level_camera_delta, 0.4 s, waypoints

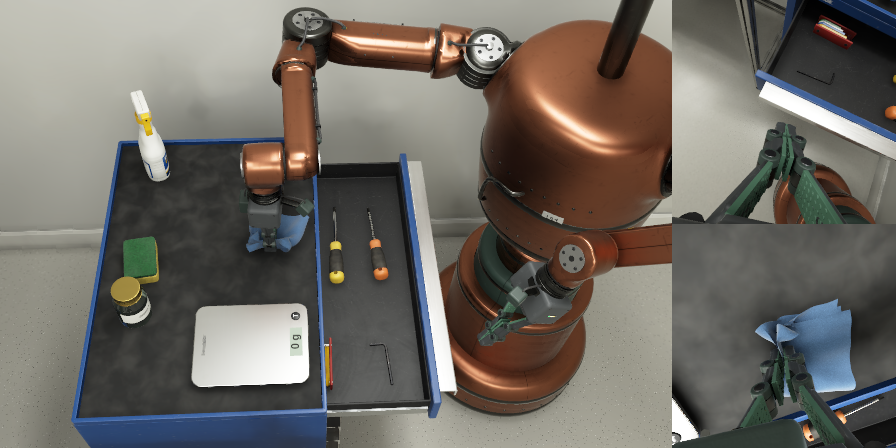R -109 1248 853, 0 100 5, 5 -5 100, 3. L 315 1206 616, -42 90 -10, -23 0 97, 0. Camera 1369, 2 81 59, 100 -2 0

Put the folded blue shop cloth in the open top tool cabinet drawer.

R500499506500500500502 L500500500
